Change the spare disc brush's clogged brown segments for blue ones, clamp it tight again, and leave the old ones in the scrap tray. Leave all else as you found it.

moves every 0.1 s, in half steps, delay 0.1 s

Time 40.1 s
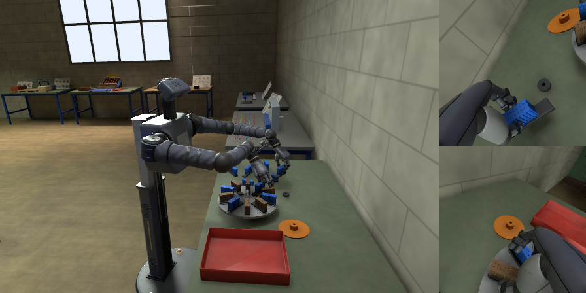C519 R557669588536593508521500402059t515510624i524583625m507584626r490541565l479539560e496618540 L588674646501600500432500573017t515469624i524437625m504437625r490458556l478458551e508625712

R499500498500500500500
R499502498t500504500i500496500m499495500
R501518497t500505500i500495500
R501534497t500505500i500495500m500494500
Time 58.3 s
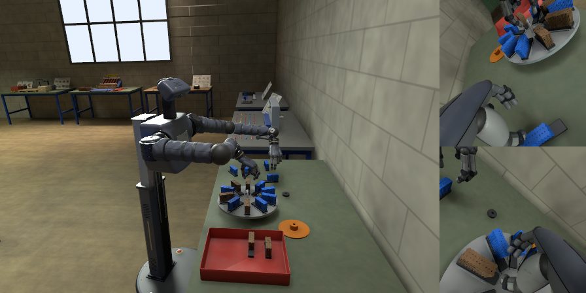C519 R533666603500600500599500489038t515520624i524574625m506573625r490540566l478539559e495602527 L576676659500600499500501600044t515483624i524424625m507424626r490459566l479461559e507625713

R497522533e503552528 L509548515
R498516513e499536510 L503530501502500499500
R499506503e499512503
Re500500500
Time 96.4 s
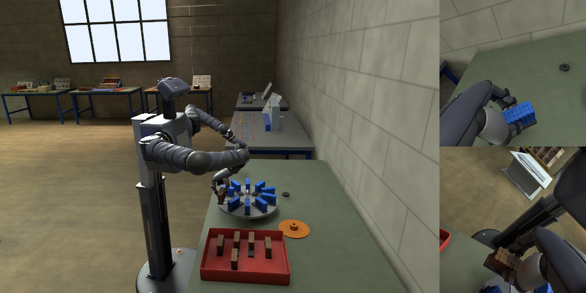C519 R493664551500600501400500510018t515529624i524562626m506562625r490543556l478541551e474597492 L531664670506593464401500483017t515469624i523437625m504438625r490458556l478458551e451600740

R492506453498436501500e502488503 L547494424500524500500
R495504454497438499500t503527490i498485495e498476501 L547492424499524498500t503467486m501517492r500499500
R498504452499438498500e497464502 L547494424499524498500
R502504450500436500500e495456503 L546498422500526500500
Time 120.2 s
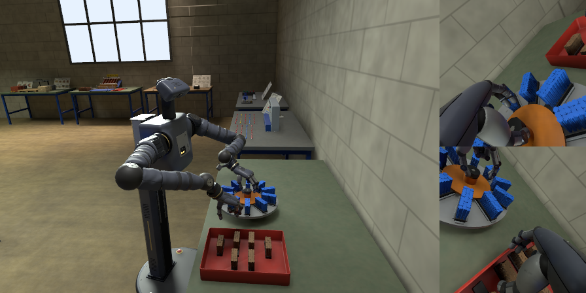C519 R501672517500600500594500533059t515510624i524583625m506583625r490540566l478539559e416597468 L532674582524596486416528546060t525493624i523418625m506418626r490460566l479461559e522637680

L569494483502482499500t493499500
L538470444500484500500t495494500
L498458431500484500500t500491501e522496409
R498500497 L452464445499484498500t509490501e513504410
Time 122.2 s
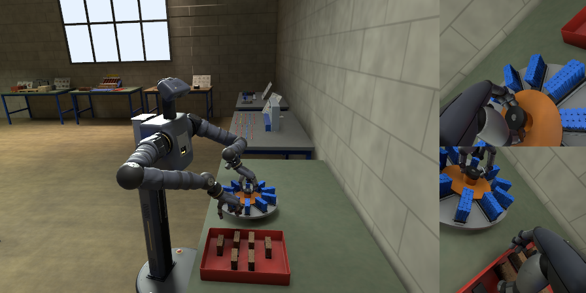C519 R502672518500600500594500533059t515510624i524583625m506583625r490540566l478539559e416597468 L529676582500600500403500524037t515480625i524427626m506427626r490460566l479461559e524639666

Lt502475493i499514496m500512495r500500497l500500498
Lt504464486i498522493m499521492l501500497
L500500500500502500500t504464486r500500497
L499500503500526500500t504462485i497523493m499522492r500500497l501499498
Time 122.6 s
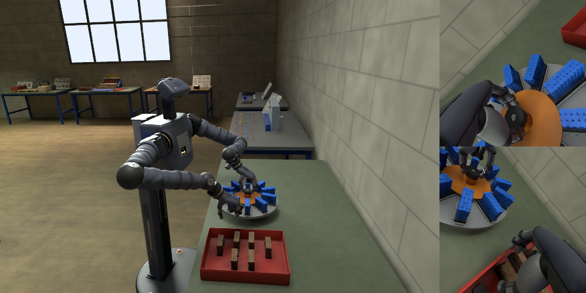C519 R502672518500600500594500533059t515510624i524583625m506583625r490540566l478539559e416597468 L529676582500600500403500524034t515478624i524429626m506428625r490460564l479461558e524639666

L499500503500558500500r500500497l500500498e504470556
L501500502500584500500r500500497l500500498
L501500502500602500500r500500497l500500498
L500500500498596501500
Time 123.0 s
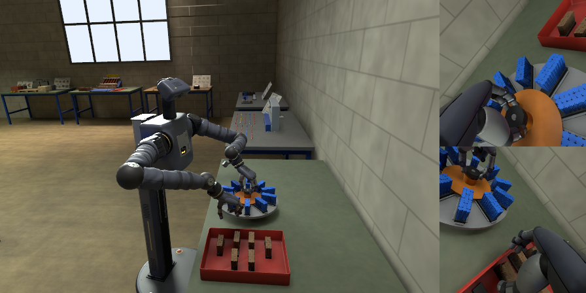C519 R502672518500600500594500533059t515510624i524583625m506583625r490540566l478539559e416597468 L529676582500600501418500557031t521477624i524430625m504430625r490460560l479460555e524634676

L497498499498580501500t493463485m501518493r500499498l500499498
L497498499498550501500t489464485r500499498l500499498
L497498499498522501500
Lt485464485r500499499l500499499e502490503
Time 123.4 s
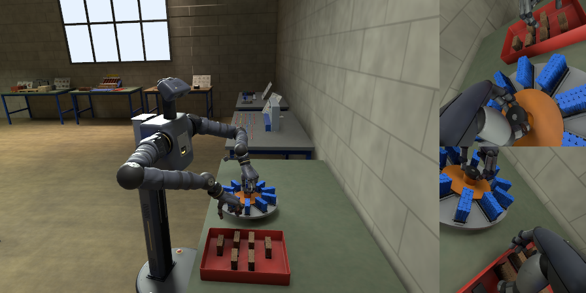C519 R502672517500600500594500533059t515510624i524583625m506583625r490540566l478539559e416597468 L529676582500600501460499592029t527475624i523430625m504433625r490460558l478459552e524628685

hold
Lt483464485m502516493r499498499l500499499
hold
Lt482464484
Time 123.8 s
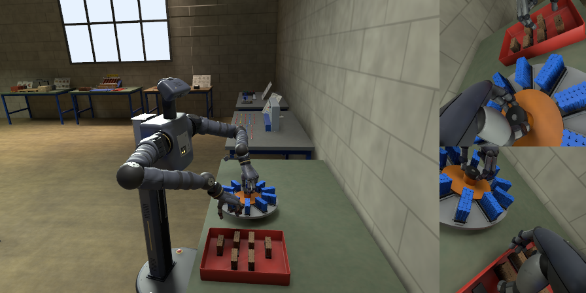C519 R502672518500600500594500533059t515510624i524583625m506583625r490540566l478539559e416597468 L529676582500600500462500592029t527475624i523430625m503432625r490458556l478458551e524627685

L498498501
hold
L498498501
hold
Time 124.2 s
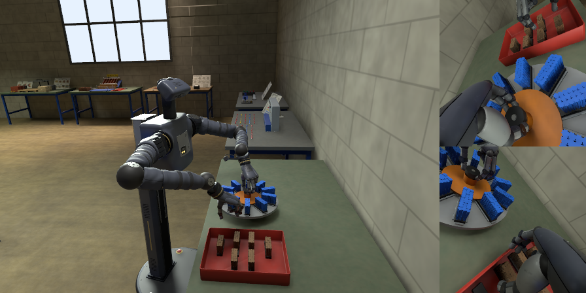C519 R502672517500600500594500533059t515510624i524583625m506583625r490540566l478539559e416597468 L528676582500600500462500592029t524475624i523430625m503431625r490458556l478458551e524627685

Li498521494m503518493
hold
L499498503500512500500
L498500501500528500500
L499500503500540500500t484464485i498519494m501518493
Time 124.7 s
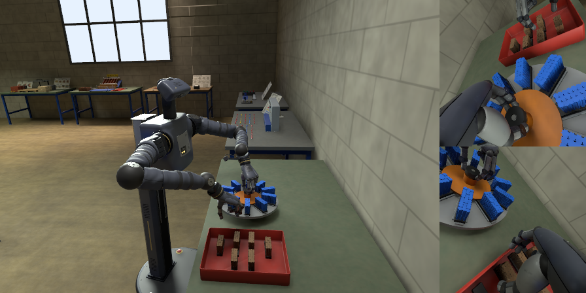C519 R502672517500600500594500533059t515510624i524583625m506583625r490540566l478539559e416597468 L528676582500600500465500594030t524476624i524431626m506430625r490458556l478458551e524626686

L499500503500544500500
L499500503500538500500
L499500503500524500500t483465485i499518494m501517493
hold
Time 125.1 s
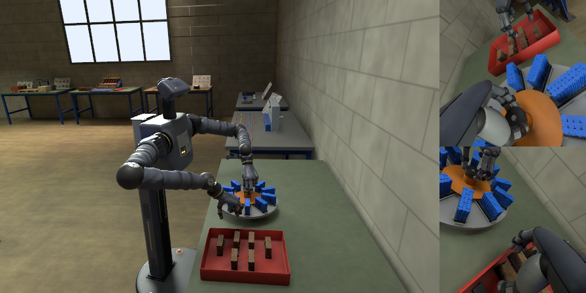C519 R502672517500600500594500533059t515510624i524583625m506583625r490540566l478539559e416597468 L528676582501600500487500599030t525476624i524431626m506430625r490458556l478458551e525624686

hold
R498482501 Lt490469489i498515496m501515494
R497466499 L499498503t494488497i499506499m501507498
R498454501 L499496503t500501500i500499500m500499500
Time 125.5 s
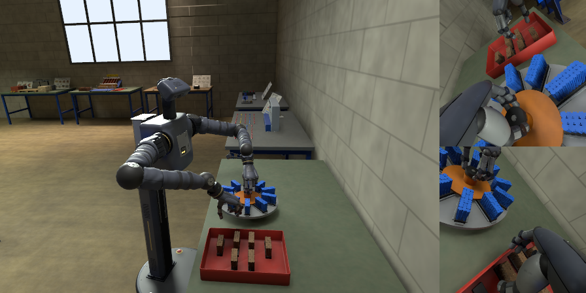C519 R502669517500600500594500533059t515510624i524583625m506583625r490540566l478539559e414597468 L528676582501600500490500599030t526476624i525431626m506430625r490458556l478458551e525624686

R498452501 L499492506t499502500i500498500m500498500
R501456502 L502476511501500502500t498503500i500498500m500497500
R501464502 L510460520501494502500t498504500i499498500m500497500
R499478503 L527452537500484500500t495510500i499493499m500492499r500500503l500502503
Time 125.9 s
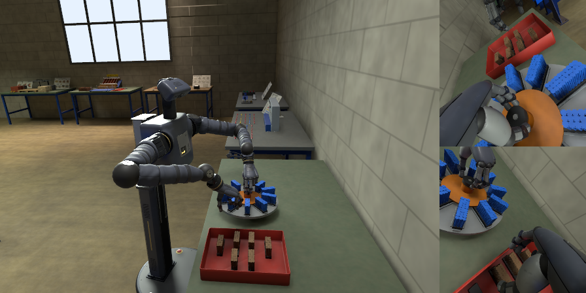C519 R502661517500600500594500533059t515510624i524583625m506583625r490540566l478539559e412596468 L529674583500600500491500600037t527478624i525426626m506426626r490458556l478458551e525623687

L544452553500476500500t493515500i499486499m500487499r500501504l500501503
L551456565500470500500t492512501i499488500r501503504l501502505
L555458567500468500500t494506500i499494500r500501505e476464557
L558462568500466500500t496502500m501499500l500500503e475470551
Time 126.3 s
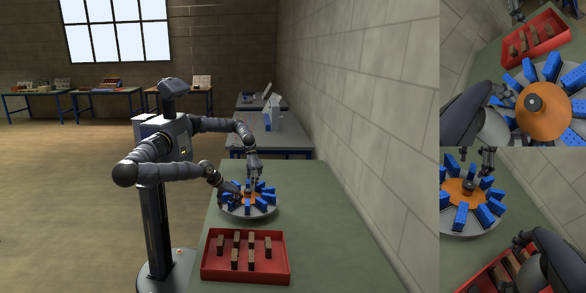C519 R502658518500600500594500533059t515510624i524583625m506583625r490540566l478539559e412595468 L537664593500600500475500597061t520491624i524415625m506415625r490459560l478460554e522617696

L558462568500466500500r500500504l500500503e473478547
L557464570501466502500t498500500r500500502l500500502e475478539
L557464570501466502500r500500502
L557464566500466500500l501500501
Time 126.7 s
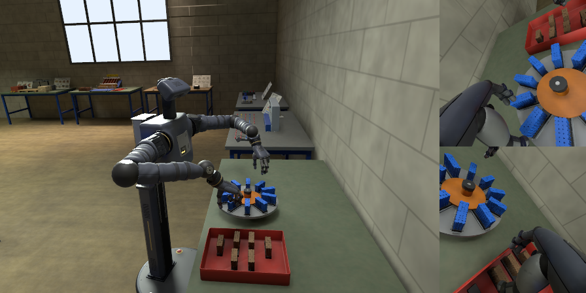C519 R502658518500600500594500533059t515510624i524583625m506583625r490540566l478539559e412595468 L549656608500600500452500587064t516493624i523414625m507414625r490460565l478460558e516611707

L554468558502468499500r500500501
L543474547502474499500
L533480534502482499500l500501501
L518490517500490500500
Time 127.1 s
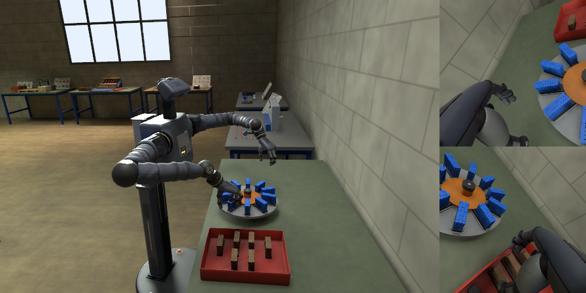C519 R502658518500600500594500533059t515510624i524583625m506583625r490540566l478539559e412595468 L560649620500600500433500574064t515493624i523414625m507414625r490459566l479460559e512608712

hold
hold
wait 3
L500502500
hold
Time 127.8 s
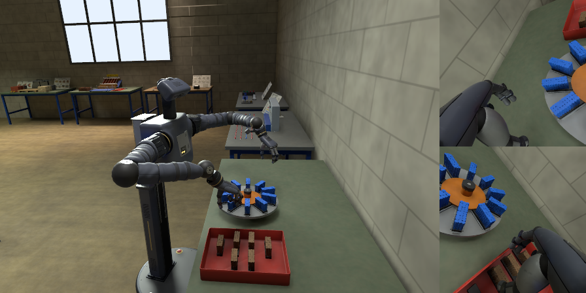C519 R502658518500600500594500533059t515510624i524583625m506583625r490540566l478539559e412595468 L562648623500600500430500571064t515493624i523414625m507414625r490460566l479461560e512608713

hold
hold
hold
hold
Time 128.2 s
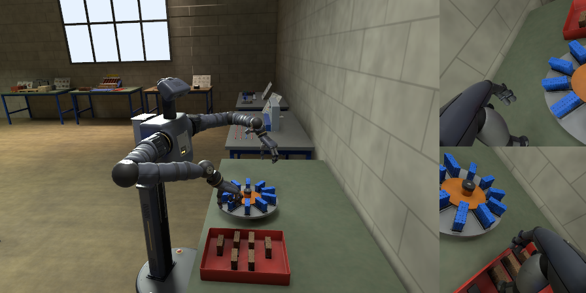C519 R502658518500600500594500533059t515510624i524583625m506583625r490540566l478539559e412595468 L562648623500600500430500571064t515493624i523414625m507414625r490460566l479461560e512608713

hold
hold
hold
hold
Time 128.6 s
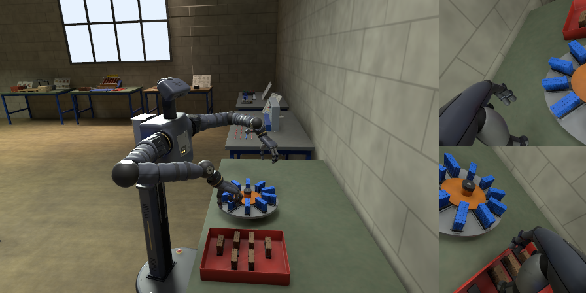C519 R502658518500600500594500533059t515510624i524583625m506583625r490540566l478539559e412595468 L562648623500600500430500571064t515493624i523414625m507414625r490460566l479461560e512608713

done
